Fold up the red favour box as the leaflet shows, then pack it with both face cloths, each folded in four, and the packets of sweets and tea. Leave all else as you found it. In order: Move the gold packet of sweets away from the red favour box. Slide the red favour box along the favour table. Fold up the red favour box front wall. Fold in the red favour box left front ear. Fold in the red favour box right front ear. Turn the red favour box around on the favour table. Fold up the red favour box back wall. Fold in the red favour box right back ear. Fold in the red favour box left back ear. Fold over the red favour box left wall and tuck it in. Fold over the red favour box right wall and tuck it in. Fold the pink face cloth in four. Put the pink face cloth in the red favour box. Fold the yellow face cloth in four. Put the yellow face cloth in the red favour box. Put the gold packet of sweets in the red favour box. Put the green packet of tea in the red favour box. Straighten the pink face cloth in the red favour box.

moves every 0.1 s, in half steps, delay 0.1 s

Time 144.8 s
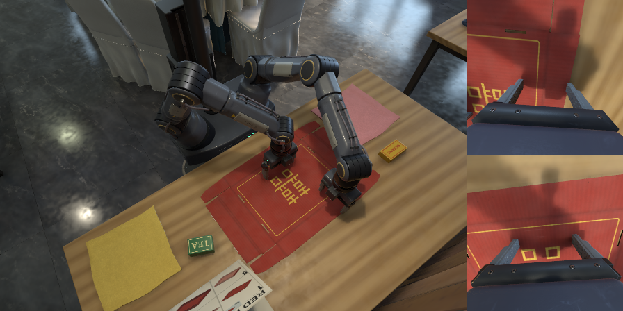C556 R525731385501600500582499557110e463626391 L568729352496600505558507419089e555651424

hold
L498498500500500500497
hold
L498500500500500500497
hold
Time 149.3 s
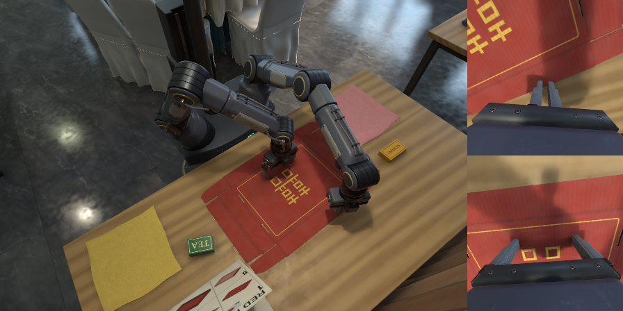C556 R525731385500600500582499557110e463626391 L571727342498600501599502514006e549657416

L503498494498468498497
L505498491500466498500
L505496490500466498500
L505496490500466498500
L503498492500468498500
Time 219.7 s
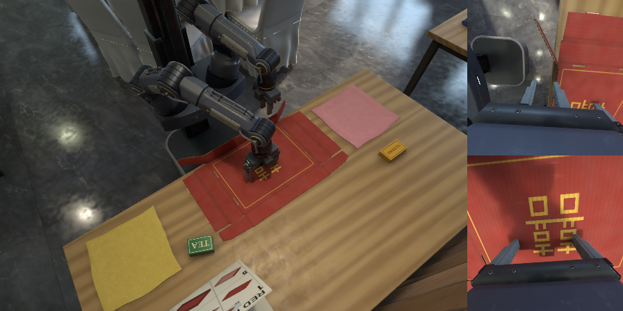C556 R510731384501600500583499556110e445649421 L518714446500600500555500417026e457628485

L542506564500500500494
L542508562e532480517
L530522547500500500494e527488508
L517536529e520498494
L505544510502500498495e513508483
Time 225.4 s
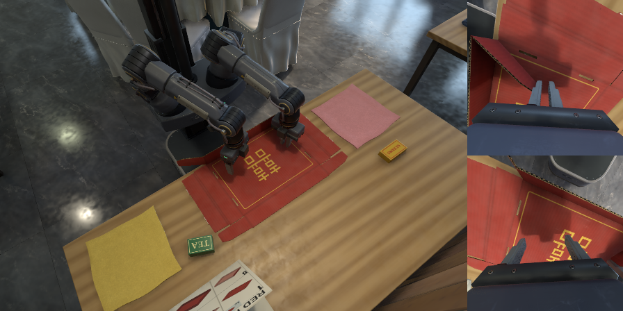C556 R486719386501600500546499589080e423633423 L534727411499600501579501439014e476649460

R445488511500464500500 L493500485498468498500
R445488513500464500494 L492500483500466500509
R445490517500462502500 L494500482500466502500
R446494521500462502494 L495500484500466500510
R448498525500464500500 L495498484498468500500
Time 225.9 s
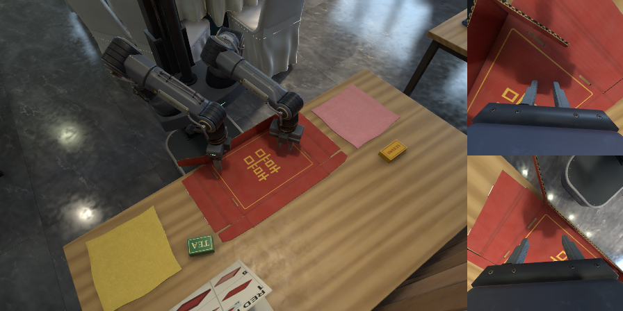C556 R472716390500600500514500599062e410627425 L532728407500600500593501464038e475653458

R448500527500464500494 L495498484498468500509
R446500527500464500500 L495498484500468500500
R444500525500464502494 L493498485500466500509
R442502525500464502500 L493498485500466500500
R444502527500464500494 L493500485500468500511
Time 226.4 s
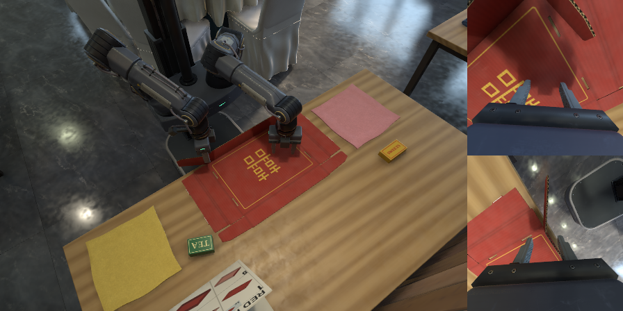C556 R458717396500600500482500598050e398623430 L530727402500600500600500493059e475657456

R444500529502462500500 L486502483500468500500
R447500531500462500494 L480502484498466500511
R451502531500464500500 L476502482498466500500
R456504528500466500494 L474500482500466500511
R468518519500476502500 L474500480500468500500
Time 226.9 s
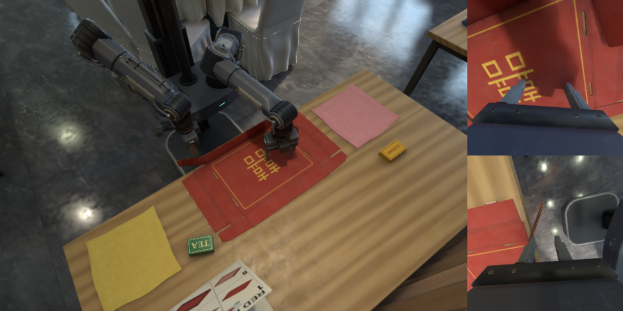C556 R445717403500600500452500587032e387619437 L526728397500600500597500522088e473660454

R479536512500488502494 L474502480500466500512
R492548505 L478502480498468500500
R498550502500500500494 L480502482498468502505
R500544500 L489502489500470502500e488554483
R500532502500500500494 L489502491500480500500e476592474
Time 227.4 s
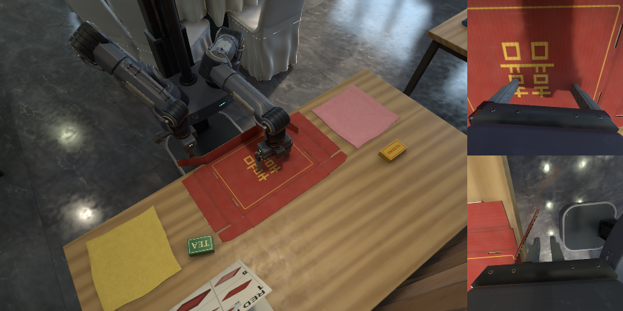C556 R441728405500600501444499583020e387620436 L520728392499600499587501550110e471663453

R500516502 L487500493e478578480
R500504502500500500495 L490498497
hold
R500498502500500500497
hold
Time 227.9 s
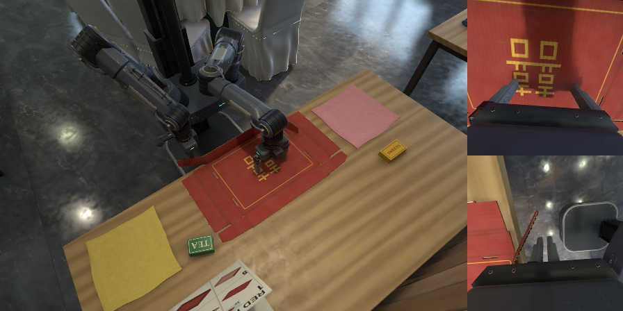C556 R441731404499600501444499583001e389622433 L518729390500600499584501555110e467676450

hold
L500498504
hold
L500496504
hold
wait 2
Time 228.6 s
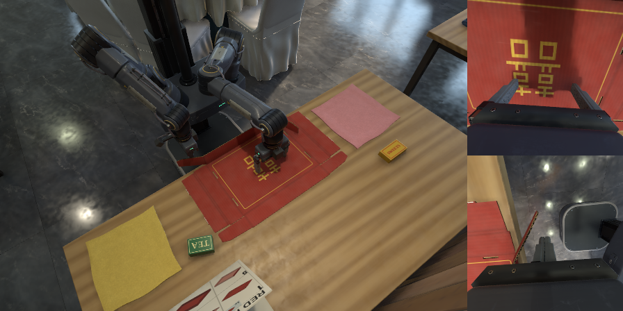C556 R441731404500600501444499583000e389622433 L518728391500600499584501555110e467676450

L502502502
L502508502
L500514502
L500514502
L500512502
L500512502
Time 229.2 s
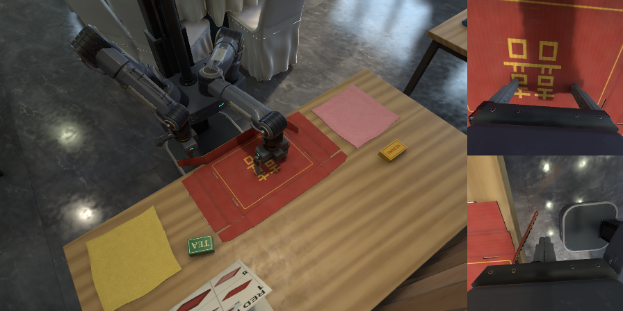C556 R441731404500600501444499583000e389622433 L519731391500600500584501555110e467677450

L500516504
R502500502 L500518504
hold
hold
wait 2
L500516504
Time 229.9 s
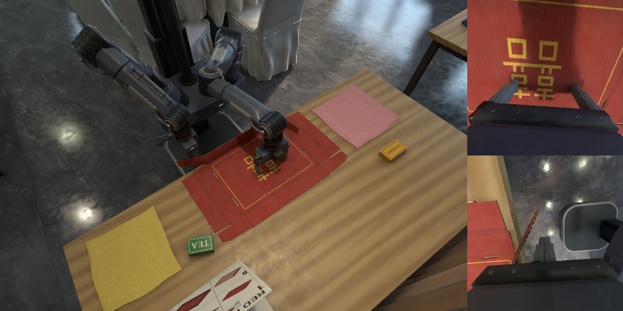C556 R441731404500600501444499583000e389622433 L519731391500600499584501555110e467677450

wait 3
R495488494
R489480485
R488478475
R491480471
R495488466
R499496466
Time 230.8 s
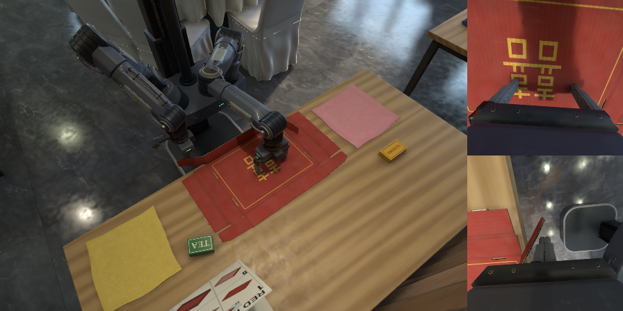C556 R439727400500600501444499583000e387622434 L519731391500600499584501555110e467677450

R500500460
R506500455
R514500455
R524498454
R530498453
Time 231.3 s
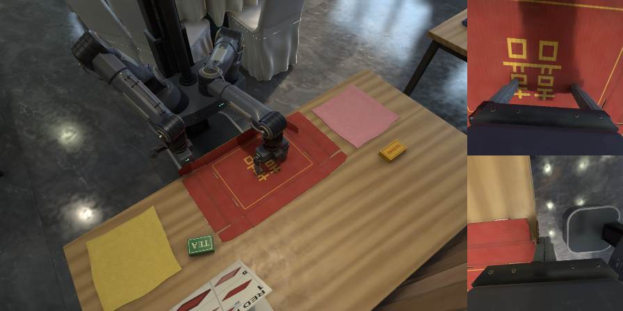C556 R440727389500600501444499583000e389624429 L519731391500600499584501555110e467677450

R534500457
R541502466
R550502475
R557500483
R561500490
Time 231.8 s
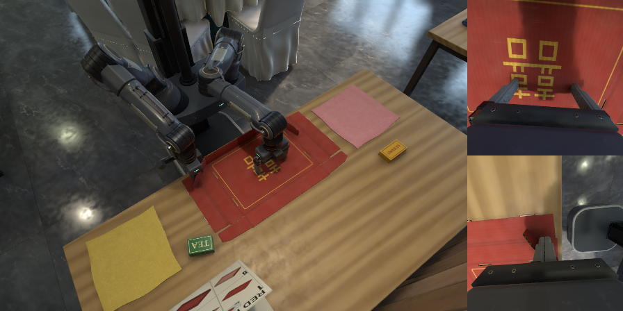C556 R449727379500600501444499583000e396630421 L519731391500600499584501555110e467677450

R564498500
R563498510
R556498519
R546500522
R543498526
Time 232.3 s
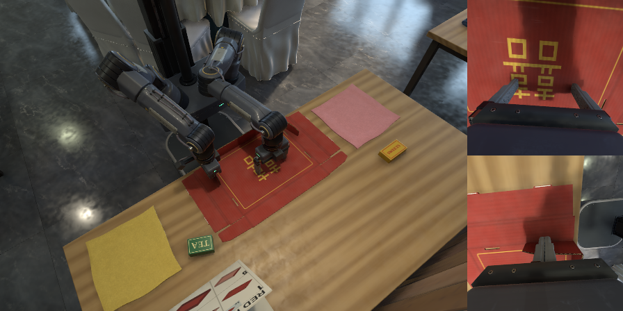C556 R465727379499600501444499583000e406633417 L519731391500600499584501555110e467677450

R537498529
R533498533
R526498538
R518500539
R513498537
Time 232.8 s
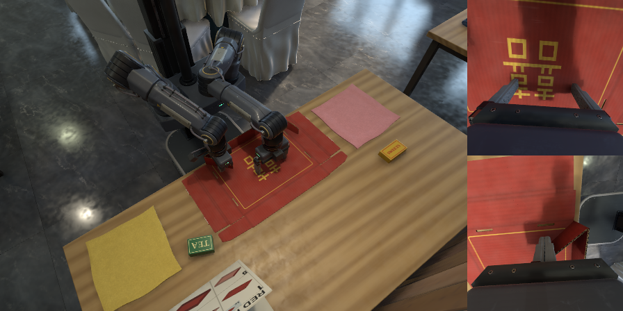C556 R473727386499600501444499583000e412633418 L519731391500600499584501555110e467677450

R509498533
R507498530
R502500518
hold
hold
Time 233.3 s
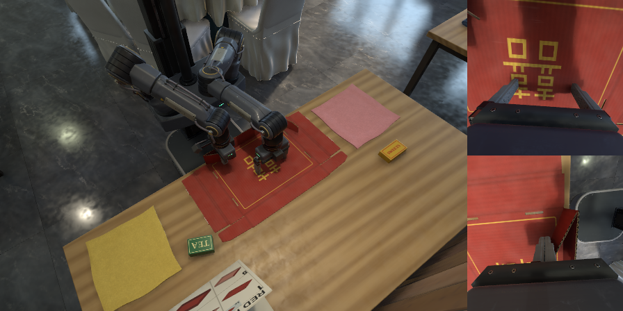C556 R476727394500600501444499583000e412631421 L519731391500600499584501555110e467677450

hold
R499492494
R495486486
R492478475
R489474469
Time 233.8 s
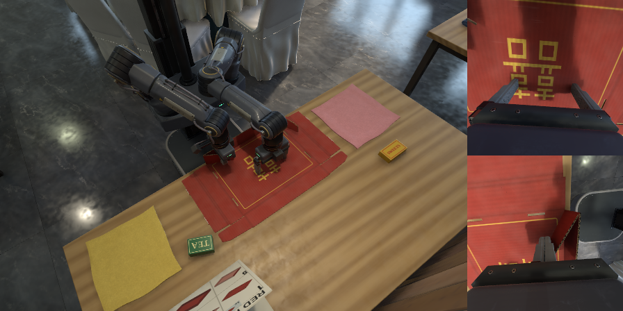C556 R475726392500600501444499583000e412631420 L519731391500600499584501555110e467677450

R487470467
R485468471500500500507
R484462473
R482458476498500500510
R478456482
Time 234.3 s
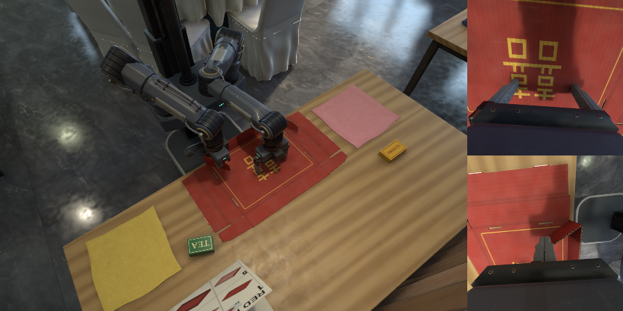C556 R471717383500600501444499583005e408631420 L519731391500600499584501555110e467677450

R477458492498500498508
R477470514491500495500
R480484540483500489509
R481492560476500484500
R482494566474498482510
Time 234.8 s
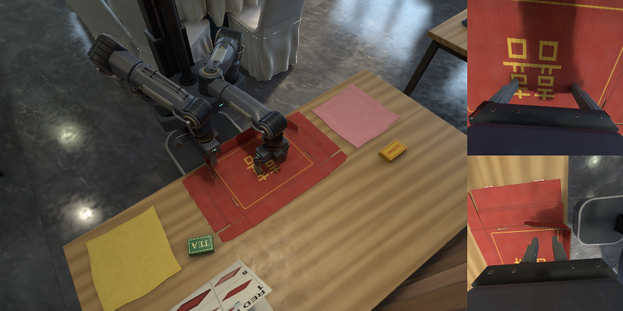C556 R465710386505600493444509583027e401625427 L519731391500600499584501555110e467677450

R482494570474498482500 L500518504
R482492572474498482509
R483490574474498482500
R481490574474498482509
R483492576474500482500
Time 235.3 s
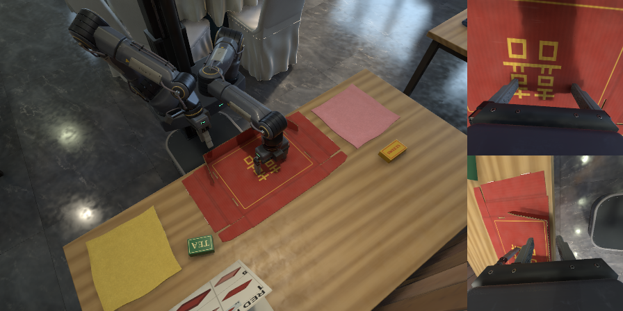C556 R461708404521593470447537576053e386617445 L519731391500600499584501555110e467677450

R484492572476500482505
R491492551483500487500
R496496524
hold
R500500502
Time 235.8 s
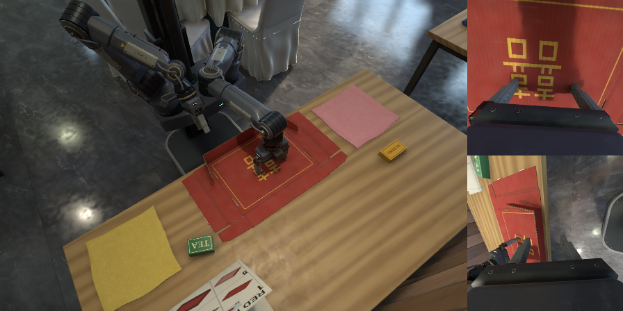C556 R458707416530585456451553569060e376615456 L519731391500600499584501555110e467677450

hold
hold
R497500492506502503505 L500514502
R492500483513504509506 L500510502
R488502473519506512500 L500504502
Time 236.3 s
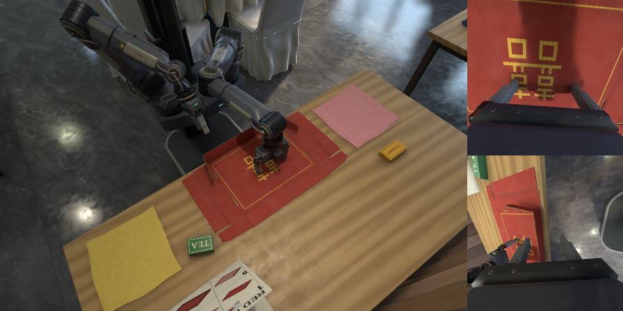C556 R457707415529587459451550571060e376615456 L519731391500600499584501555110e467677450

R483502469524506516510 L500500502
R481502466528506516500 L500494502
R481500466528506516504 L500490502
R481502470526508516500 L500486504
R483502471526508518504 L500486504
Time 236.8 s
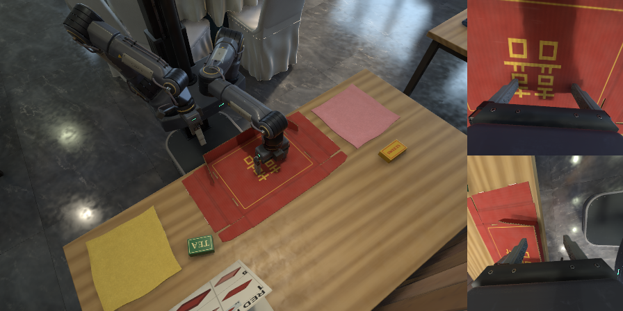C556 R453708407515596478450526583074e380616451 L519730391500600500584501555110e467677450

R483502471528508518500 L500484502
R483502469526508516504 L500484502
R491502467519514512500 L501482506
R503500466513520509505 L501480508500498500495
R513500465507526505500 L503476508
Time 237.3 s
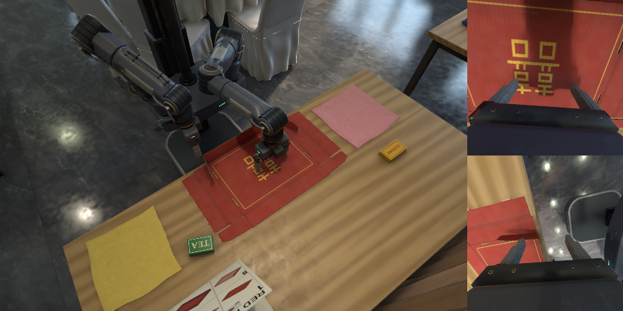C556 R450708398501600499457502590087e388618441 L519726391500600499584501555110e467675450

R519502464502530502504 L505472508500500500494
R523502464500532500500 L505466510
R525500462498532500504 L503464512500500500494
R523498462498532500500 L503462514
R523496462498532500504 L503464514500500500494
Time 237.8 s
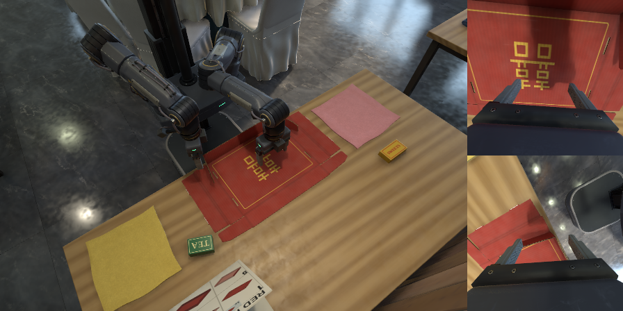C556 R455709388499600501482499598095e396621433 L519718393500600499583500555098e468671451

R523496462500532498500 L501464516
R523498462500532498505 L501466514500500500495
R525498462500534500500 L503464514
R527498463498532500504 L505464514500500500496
R525498464498532500500 L505462516
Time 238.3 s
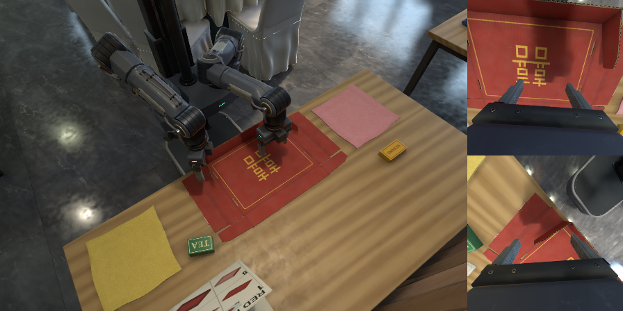C556 R460708378500600501511499599108e403625427 L520710396500600499583500555082e468666453

R523500466498532500500 L503464516500500500497
R518498472500526500500 L503470514
R512498481500518500500 L503478512
R505496491500510500500 L503488508
R502498498
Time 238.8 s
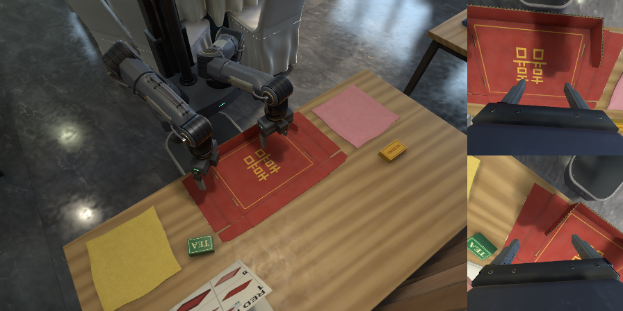C556 R465708370500600501533499594108e410629423 L521702399500600500583500555080e469662454

hold
hold
hold
L500500502498502502500
L502500500496504504500
L504502500495506507500
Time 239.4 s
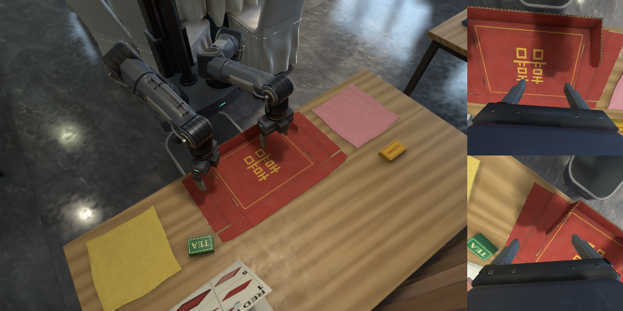C556 R465708370500600501534499594108e411629423 L521702399499600499584501554080e469661454

L506506497493510507500
L507510493489514509500
L509510491483518514500
L511512491479522516500e523480506
L511512489475524514500e523476508
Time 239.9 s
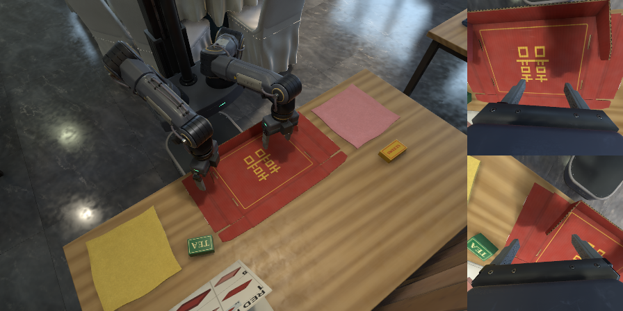C556 R465708370500600501534499594108e411629423 L523705397489599490589514543080e472660455

L511512485473526514500e529476509
L511512483469528515500e533476511
L509512483465528513500e533472513
L506512481461528512500e534470517
Re495504494 L504508480457528510500e536470519
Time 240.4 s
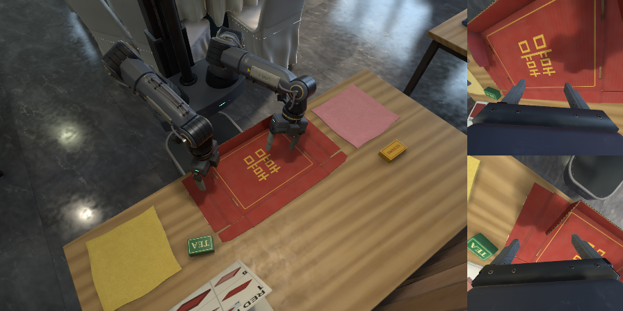C556 R465708370500600501534499594108e411629423 L525708392472591469593534514080e479653457

L502506480452526506500e538470521
L500504478450526502500e540468524
L494500478450524499500e541466528
L492496479449520495500e543466530
L486494481449518491500e541466532
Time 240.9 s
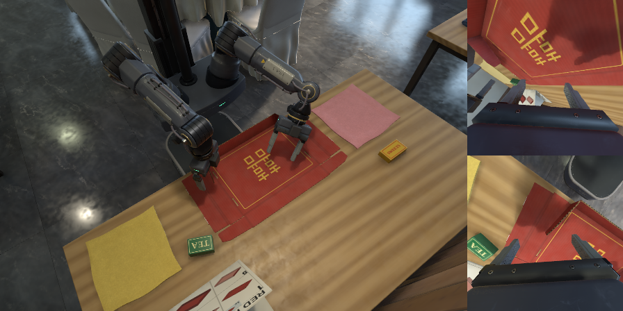C556 R465708370500600501534499594108e410629422 L525710386459570442591535478080e488645463

L482490484451516486500e541468536
L479486486452512484500e542468538
L479484488454508480500e542468542
L487480489457500474500e547466550
L507480493467488469500e551468556
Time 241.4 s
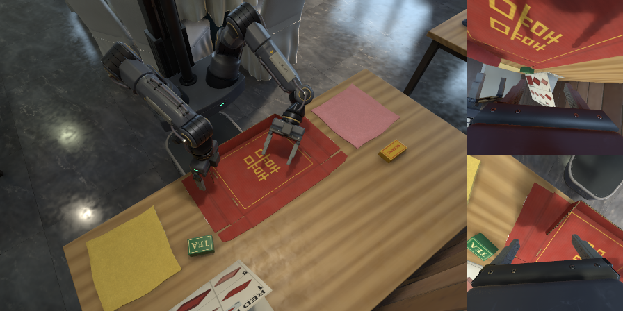C556 R465708370500600501534499594108e410629422 L521708381459547422590508458080e499636473

L528482499477478466500e554468563
L541486512489474467500e552472566
L542490524499474466500e548476568
L535492537509476467500e540478569
L524494546515482467500e534480569
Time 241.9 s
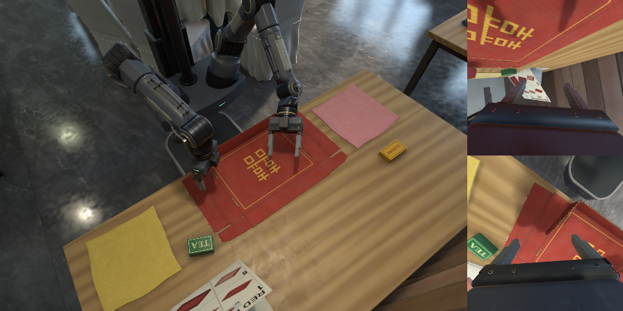C556 R465708370500600501534499594108e410629422 L529704383489544411594476476080e512628489

L513494557521488466500e528480570
L504496564525494468500e522482566
L494496571529498467500e518484567
L487498575531502469500e514488563
L481498580534508471500e509488559
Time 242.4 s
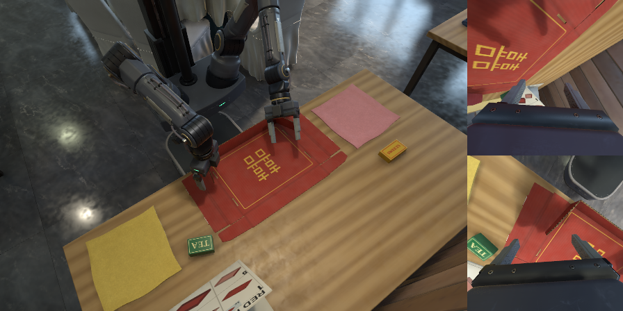C556 R465708370500600501534499594108e410629422 L531703399511561421586454476080e518623507

L479498580534510471500e505490556
L477496582534514473500e501490552
L477496580534514475500e498492546
L479496576532514477500e496494541
L480498572530514479500e495496535
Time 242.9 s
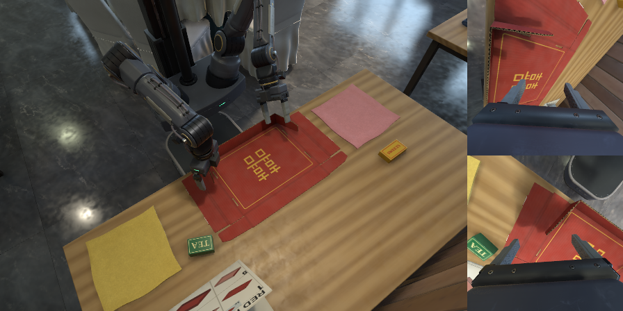C556 R465708370500600501534499594108e410629422 L526702419521577440569445453080e518619522

L484498566526514482500e493496531
L485496558525512484500e494496527
L487498551521512486500e494496521
L490498543517510490500e495496516
L493498535515508493500e495498512
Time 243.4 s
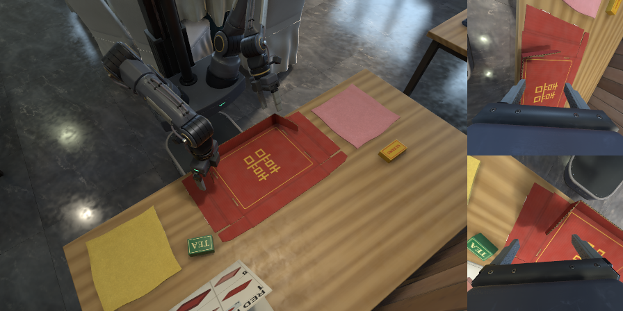C556 R465708370500600501534499594108e410630422 L522701435527585455554448434080e516618531

L494498525511504493500e497500508
L495498514506502495500e498500504
hold
hold
hold
hold
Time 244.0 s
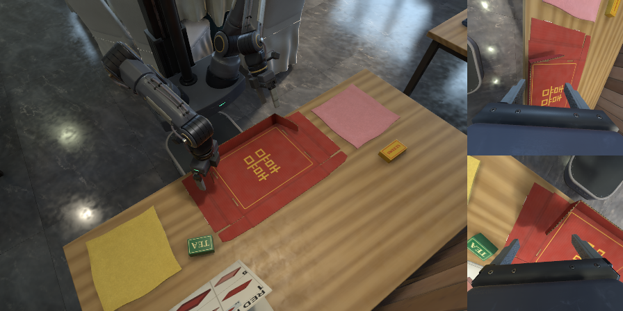C556 R465708370500600501534499594108e410630422 L521701439529587460550450429080e515618533

hold
L498498500
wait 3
R519500510500508500500 L488502503
R542504520500516500500 L480504504498500498503
R565506530500524500500 L472506503496502496500
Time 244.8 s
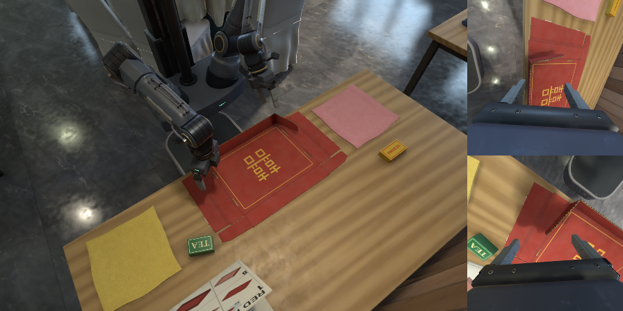C556 R466708370500600501535499594108e411630422 L520701439529587460550450429080e515618533

R575504535498528500500 L470506503494500497496
R580504541498530498500 L466506501494500497500
R582506543500530498500 L464508501494500497500
R582508541500532500500 L462508501493500495494
R580510539500532500500 L464508501493500495496
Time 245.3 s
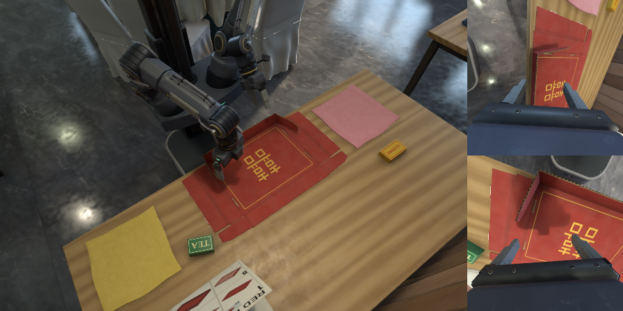C556 R485710379500600500557499582108e423632424 L512703439531584455548446431076e514617531

R582510539500530500500 L462506503494500497500
R578512537500528498500 L464506505494500497500
R561520531500522498500 L464506505494500497500
R538530521500516498500 L466508503496500496497
R523538514500512500500 L464506503493502495500
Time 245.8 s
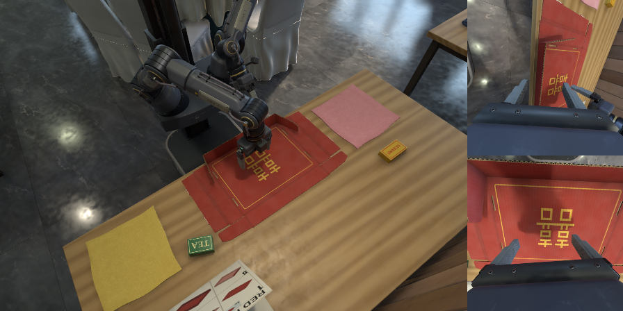C556 R505714388500600500576499565108e439638427 L504705440535580451546440435072e514617527

R519542512500510500500 L464508503493500495500
R515542513500508500500 L464508505494500497500
R513540511500508498500 L466508503496500496497
R511534509500506498500 L472508503496500496500
R507526507500504500500 L480504502
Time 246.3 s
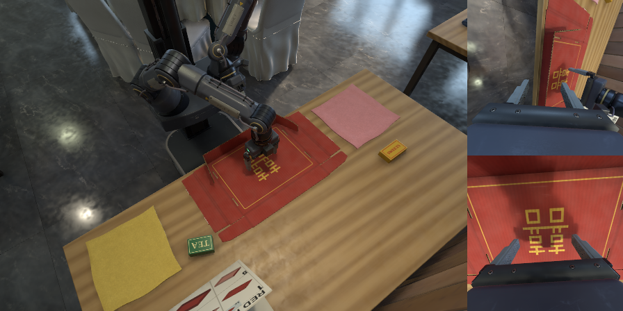C556 R510724391500600501581499558108e444643427 L495708440537576447544435438066e512617521

L488502501498500498500
hold
R498498500
hold
hold
hold
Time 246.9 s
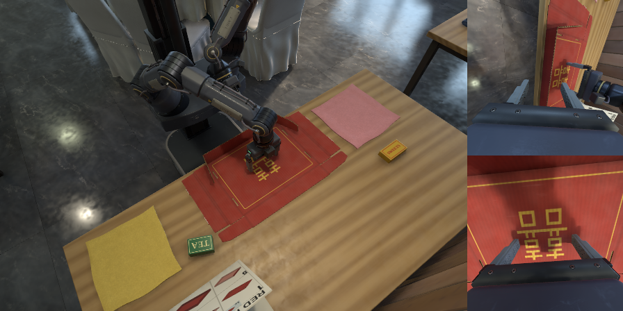C556 R511728392500600501582499557108e446644427 L492708440539575446543433439066e512617518

hold
R498498500
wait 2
R498502500
R498506500
R498512502
R498514502
R498514502
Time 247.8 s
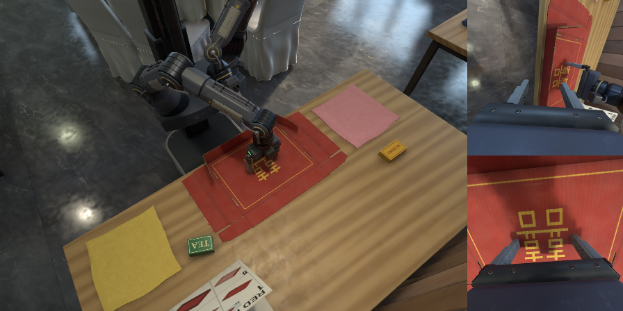C556 R511730392500600501582499557108e446645426 L492708440539575446543433439066e512617518

R498512500
R498512500
R498514500
R498516500
hold
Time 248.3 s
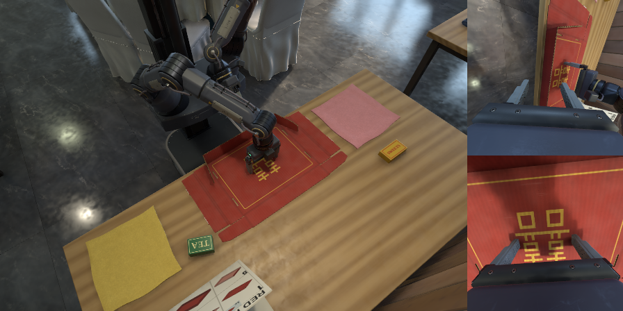C556 R511731392501600500582499557108e446645426 L492708440539574446543433439066e512617518

R498514500
R498512500
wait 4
R494512505
R485512513
R478512522500496500500
R472512527500490500500 L498498502
R472512527500480502500
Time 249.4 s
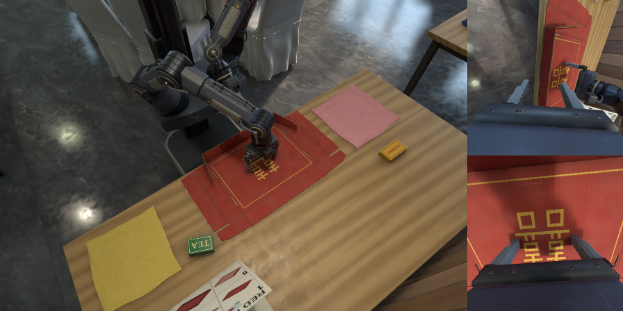C556 R510731393501600500582499557108e445643427 L493708440539575446543433439066e512617518

R472512527502470502500
R474514524502464502500
R482512518500462502500
R485512511500460502500
R491512507500460502500
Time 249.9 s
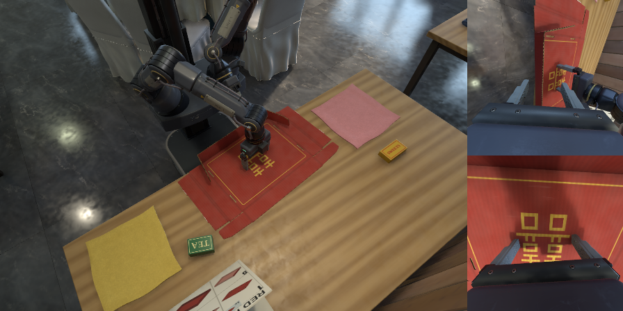C556 R505731398501600500566499575108e440639427 L493708440539575446543433439066e512617518

R494514505500460502500
R496512502500460502500
R496512502500460502500
R496512502500458502500
R496512502500456500500
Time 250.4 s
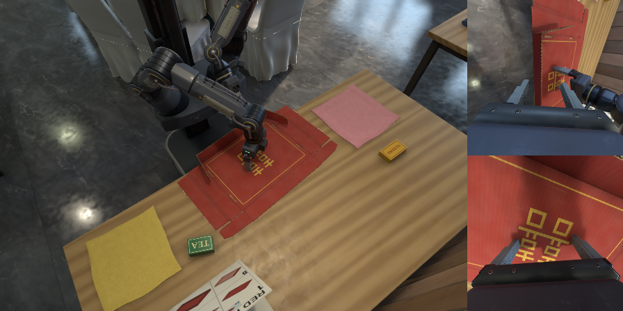C556 R504731399501600500541499591108e438639425 L492708440539575446543433439066e512617518

R496512502500458500500
R496512502500458500500
R496514502500458502500
R498516502500458502500
R498514502500460500500
